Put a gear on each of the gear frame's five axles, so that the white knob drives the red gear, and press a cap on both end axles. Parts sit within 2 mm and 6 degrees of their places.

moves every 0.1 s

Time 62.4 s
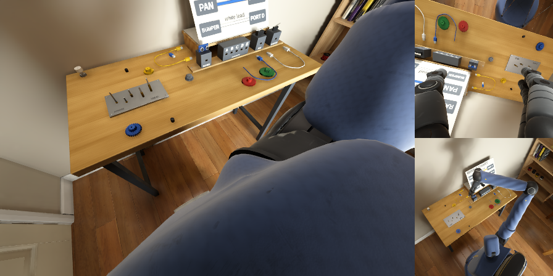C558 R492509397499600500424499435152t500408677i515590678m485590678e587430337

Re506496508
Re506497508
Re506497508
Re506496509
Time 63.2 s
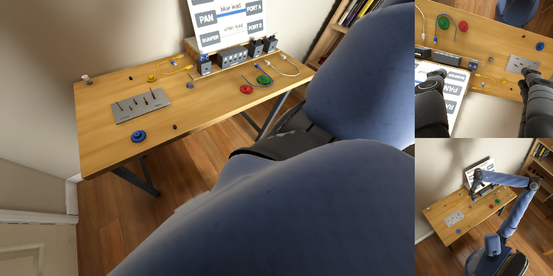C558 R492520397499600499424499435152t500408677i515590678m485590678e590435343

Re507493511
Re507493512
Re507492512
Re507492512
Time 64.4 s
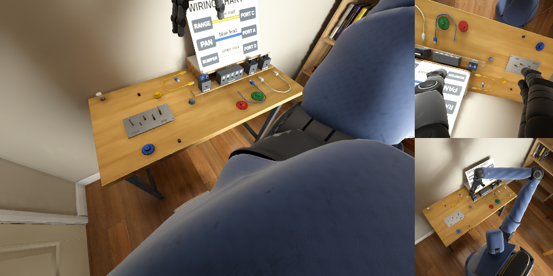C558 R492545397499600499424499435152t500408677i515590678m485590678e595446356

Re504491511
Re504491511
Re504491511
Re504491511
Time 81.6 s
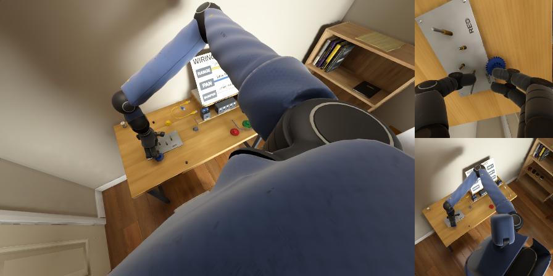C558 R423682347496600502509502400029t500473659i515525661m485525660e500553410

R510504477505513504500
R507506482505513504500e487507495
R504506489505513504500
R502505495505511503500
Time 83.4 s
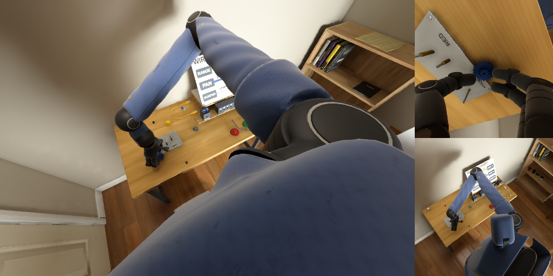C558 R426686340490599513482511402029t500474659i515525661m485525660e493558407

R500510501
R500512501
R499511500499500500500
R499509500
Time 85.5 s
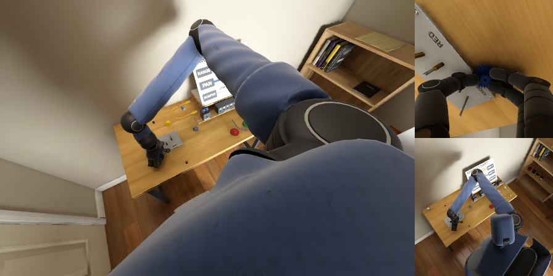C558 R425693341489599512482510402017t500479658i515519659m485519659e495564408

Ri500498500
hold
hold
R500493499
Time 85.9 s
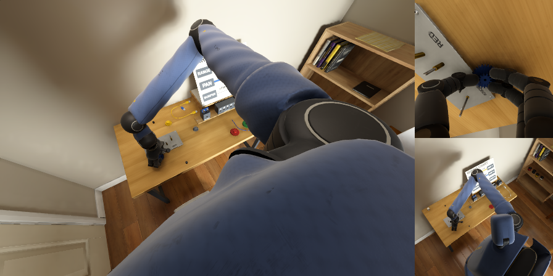C558 R425693341489599512482510402018t500479658i515520660m485519659e495564408

R499487499500499500500
R497481504498494498500
R494478511496488496500
R490481522495486495500e516479506
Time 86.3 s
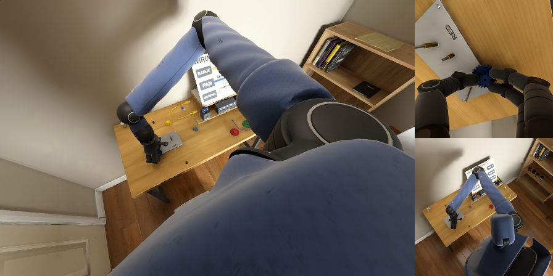C558 R424685345492599507495507400018t500479658i515520660m485519659e498558409

R487486528495486495500t500503499i500497499
R488492526495486495500
R491499519495486495500m500497499
R494502510496487496500t500504498i500496498m500496499
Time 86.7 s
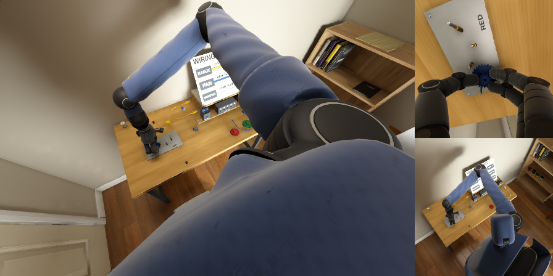C558 R419683355498600499516499401017t500479658i515519660m485519660e502553410

R498503502497489497500
R500502499499494498500
hold
Rt500503499i500498499m500498499
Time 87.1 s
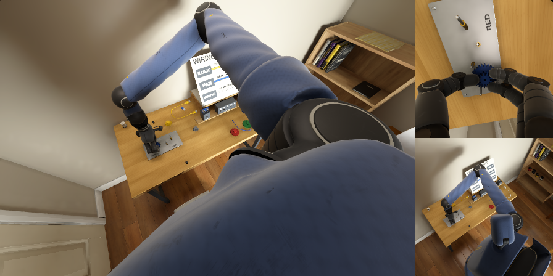C558 R419684355501600497524497403017t500479658i515519660m485518660e500553410

hold
hold
hold
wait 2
R500499498500500501500
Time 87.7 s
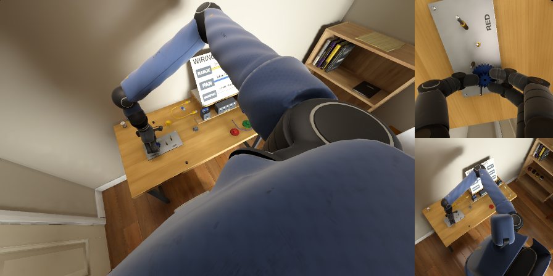C558 R419684355501600497524497403017t500479658i515519660m485518660e500553410

R499501498501500502500
R499503499501500502500
R499504499
R500504499
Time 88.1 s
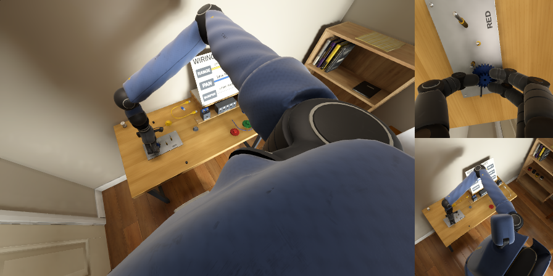C558 R418686355499600498524498403017t500479658i515519660m485518660e501554410

R500504499
R500504499
R500504498
R500504498
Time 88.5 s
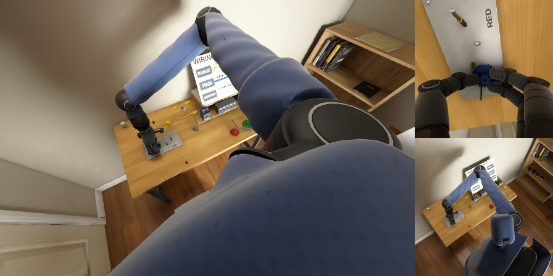C558 R418689355499600498524498403017t500479658i515519660m485518660e501556410

R500503499
R500503499e500501500
R500504499
R500504499
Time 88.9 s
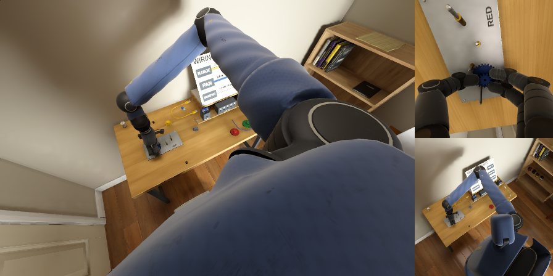C558 R418690355499600498524498403017t500479658i515519660m485518660e500556410

R500504499
R500502499
hold
hold
Rt500502500m500498500
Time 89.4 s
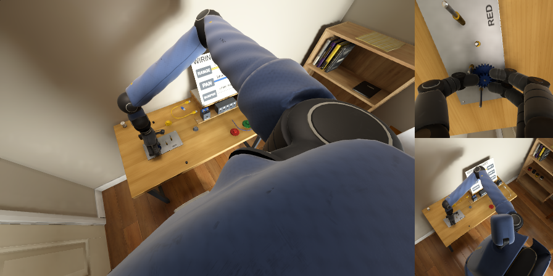C558 R419692355498600498524498403017t500479658i515519660m485518660e500557410

Rt500501500i500499500m500499500
Rt500499500i500501500m500501500
Rt500498500i500502500m500502500
Rt500496500i500504500m500504500
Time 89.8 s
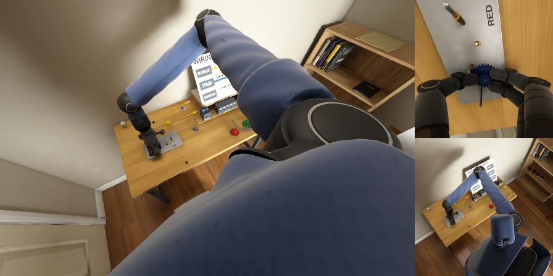C558 R419692355498600498524498403020t500478658i515521660m485520660e500557410

Rt500496500i500505500m500504500
Ri500503500m500504500
Ri500502500
Rt500499500m500502500
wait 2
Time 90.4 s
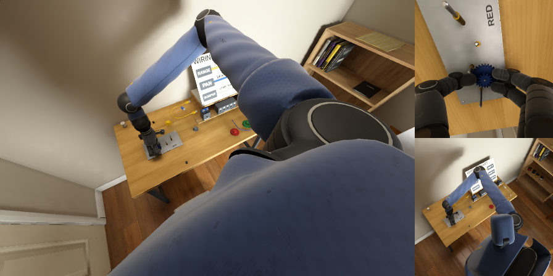C558 R419692355498600498524498403028t500474658i515525660m485524660e500557410

hold
R500491498t500497500i500503500m500503500
R500481499
R499471500
R496465501500501500500e502478501
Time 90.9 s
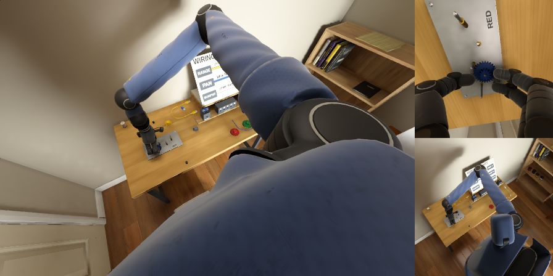C558 R419685355498600498524498403033t500471658i515527660m485527660e502553410

R485467508501506500500
R473475517501512500500
R466487523501517500500
R463495525501519501500
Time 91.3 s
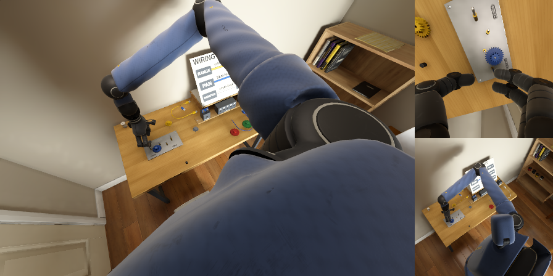C558 R408675362498600499508499400034t500471658i515528660m485528660e498547410

R463502525501519501500e481505494
R462503526501519501500
R462503526502519502500
R463503525502519502500
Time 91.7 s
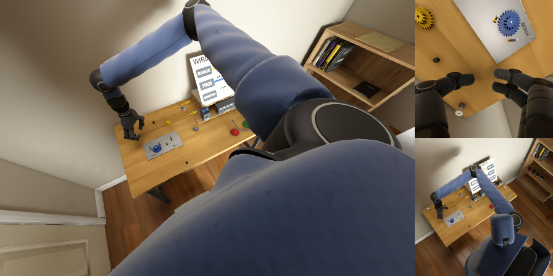C558 R392676374497600500478499402034t500471658i515528660m485528660e490550406

R463504525502518502500
R462505525502518502500e475510489
R462504525502519502500e471510487
R462503525502519501500e472512485
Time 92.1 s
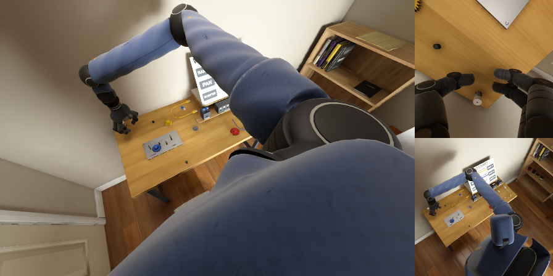C558 R375677385496600502452500412034t500471658i515528660m485528660e479553401

R462503526502519502500e471511484
R464507524502519502500
R468505522502519502500
R475506517503518501500
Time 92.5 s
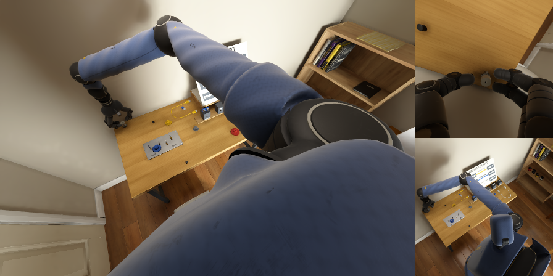C558 R359680396496600504428500430034t500471658i515528660m485528660e466558394

R485506510503514501500
R494507503502510502500
R499504500
hold
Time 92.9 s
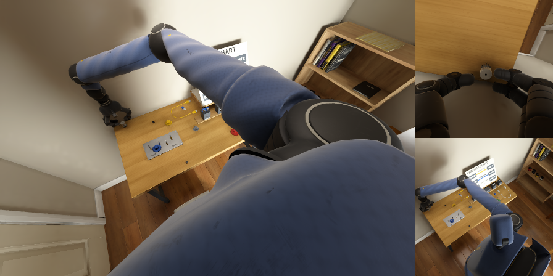C558 R355683400495600507418500443034t500471658i515528660m485528660e463562391

R500499498501500500500
hold
R499499498500500500500
hold
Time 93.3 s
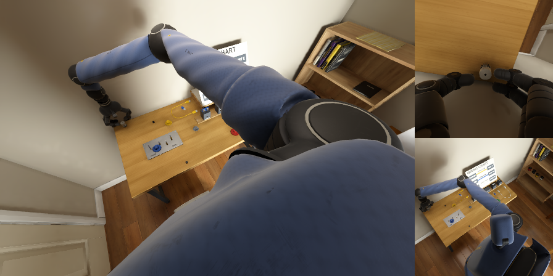C558 R355683399495600507418500443034t500471658i515528660m485528660e462562391

hold
hold
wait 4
R500503498
R500508497
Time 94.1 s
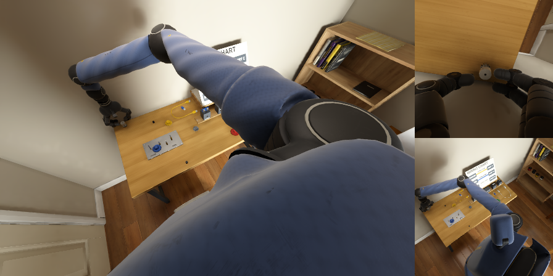C558 R355684399495600507418500443034t500471658i515528660m485528660e462562391

R499511497
R499511498
R500508499
R500504499
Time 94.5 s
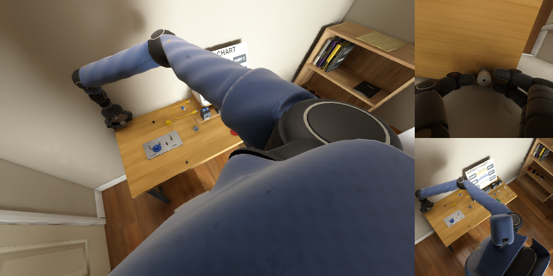C558 R355689399495600507418500443034t500471658i515528660m485528660e461565390

R500501499
hold
hold
Rt500506500i500496500m500495500
Rt500507500i500495500
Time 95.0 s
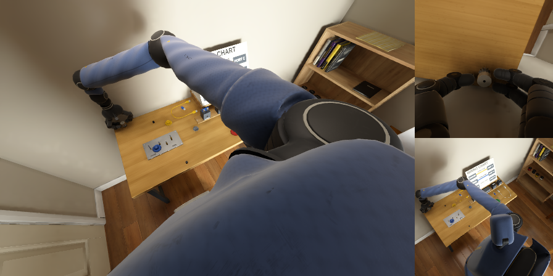C558 R355689399495600507418500443033t500472658i515527660m485527660e461566390

Ri500495500m500495500
Ri500495500m500495500
Ri500495500m500495500
Rt500502500i500495500m500495500
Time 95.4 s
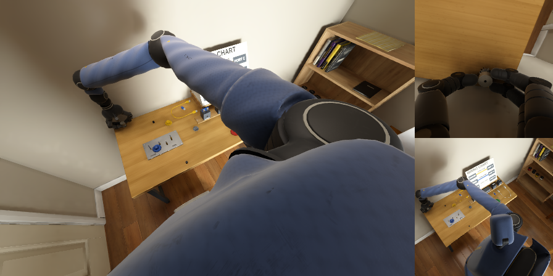C558 R355689399495600507418500443022t500478658i515522660m485522660e461566390

Rt500497500i500495500m500500499
Rt500499500i500499500m500499499
Rt500502499i500499499m500497499
Rt500506497i500498498m500495498
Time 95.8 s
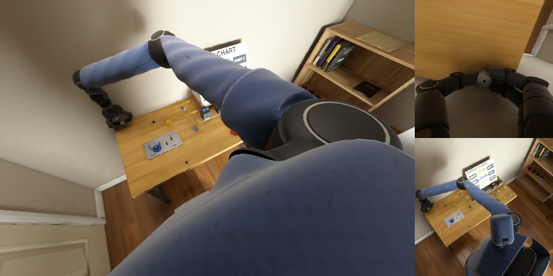C558 R355689399495600507418500443020t500476659i515518660m485520660e461566390

Rt500504498i500499499m500497499
Ri500498499m500497499
Rt500503499m500496499
Rt500504499i500497499m500496498
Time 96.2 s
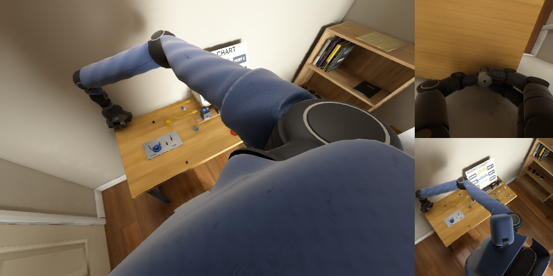C558 R355689399495600507418500443018t500478658i515518660m485519660e461566390

Rt500505499i500496499m500495498
R501498498t500505498m500495498
R503495496t500505498i500496498m500494498
R507492493t500506498i500495498
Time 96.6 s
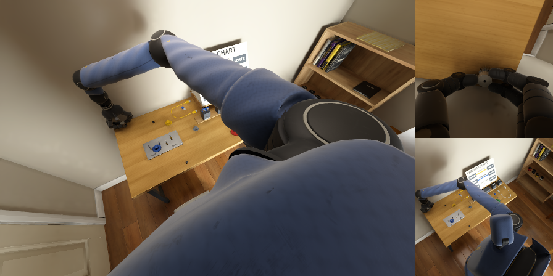C558 R355689399495600507418500443017t500478658i515518660m485519660e462565390

R513491488e508495506
R520491483500501500500e515495510
R525490478500506500500e519498512
R529490475500512500500t500506497m500494497e519501512
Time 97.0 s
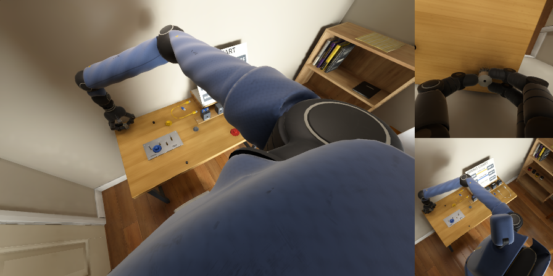C558 R363686392495600508416500446017t500479658i515518660m485518660e469564395

R528489474499516500500t500507497i500495498m500493497
R528489474499518500500e515495509
R529490474500519499500e508482506
R530489474500519499500e505475505
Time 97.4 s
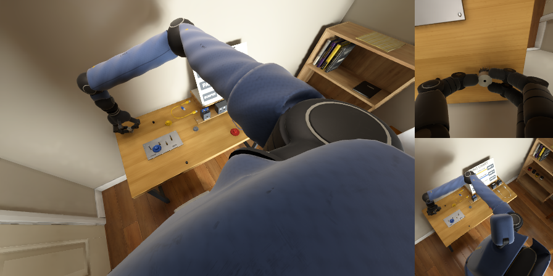C558 R376682381497600509405500470017t500479658i515518660m485518660e477559400

R529489474499519499500e510484506
R529490474499518499500e509488505
R529489474499518499500e508483504
R529489474499519500500e505478503
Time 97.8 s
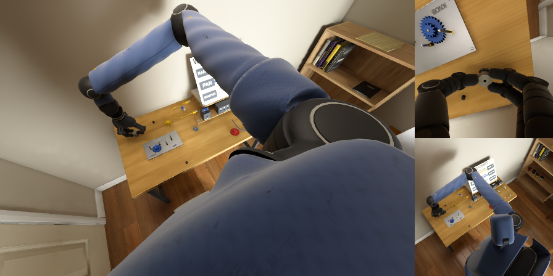C558 R389678371499600509400500497017t500479658i515518660m485518660e481552403

R529489474499519500500
R529491474499519499500
R529490475500519499500
R528491476500518499500
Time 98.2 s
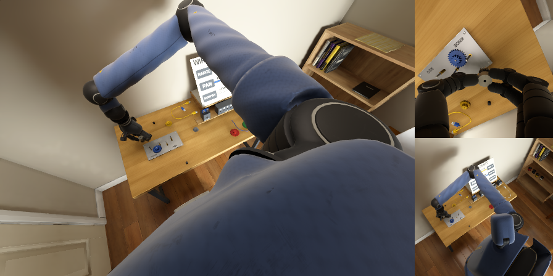C558 R402675360502600509403499526017t500479658i515518660m485518660e486549405

R522495479499518499500
R516499484499518499500
R509502491500514499500
R503504496500509499500
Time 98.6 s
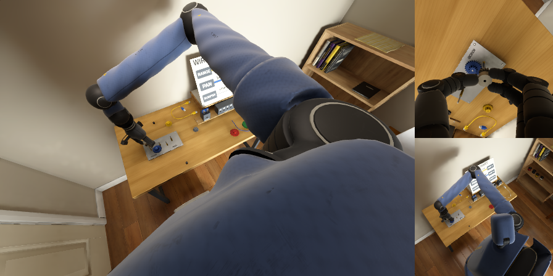C558 R410675354504600508413500549017t500479658i515518660m485518660e488552406

R500502498500505499500
hold
R500498499500500500500
R500499499
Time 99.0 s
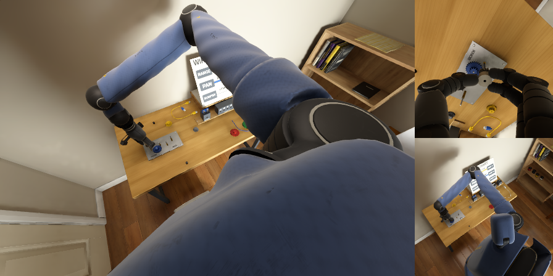C558 R410675354505600507415501553017t500479658i515518660m485518660e488553406

hold
hold
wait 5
R500500498500499501500
R501501497501498502500e502495501
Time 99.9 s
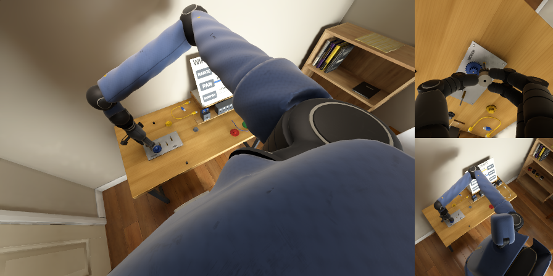C558 R410676354504600507415500552017t500479658i515518660m485518660e488553406

R501503497e497491499
R500503498e497492499
R500504499e498495501
R500504499
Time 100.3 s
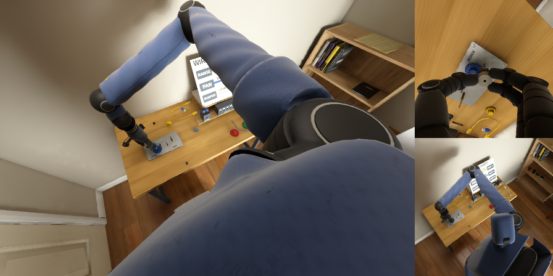C558 R410679354503600508414499551017t500479658i515518660m485518660e487550405

R500504499
R500504499
R500504499
R500504498
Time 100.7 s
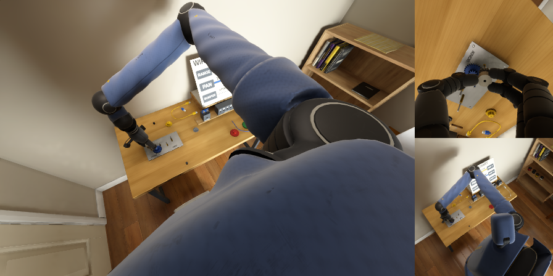C558 R410681354503600508414499551017t500479658i515518660m485518660e486552405

R500504498t500506497m500492496
R500504499
R500503499
R500503499
